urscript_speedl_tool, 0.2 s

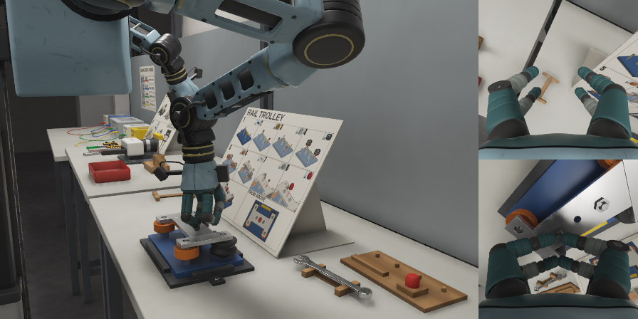R -63 286 772, 8 100 -2, 20 0 98, 5, tips 19 -10 110, 19 11 110, -19 6 108, -19 -6 108. L -126 128 1228, 30 88 36, 77 0 -64, 56, tips 19 36 131, 19 -36 131, -19 -36 131, -19 36 131. Base. Camera 353, 0 19 98, 100 0 0

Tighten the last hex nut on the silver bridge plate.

speedl(in_tool([0.010, -0.041, -0.001, 0.19, 0.02, 2.07]), a=5) # right
rq_move(255) # right
set_thumb([0.000, 0.000, 0.000]) # right
set_index([0.000, 0.000, 0.000]) # right
set_middle([0.000, 0.000, 0.000]) # right
set_ring([0.000, 0.000, 0.000]) # right
speedl(in_tool([0.000, 0.000, 0.000, 0.00, 0.00, 0.00]), a=5) # left
rq_move(127) # left
set_thumb([0.000, 0.000, 0.000]) # left
set_index([0.000, 0.000, 0.000]) # left
set_middle([0.000, 0.000, 0.000]) # left
set_ring([0.000, 0.000, 0.000]) # left
set_base([0.000, 0.000, 0.00])
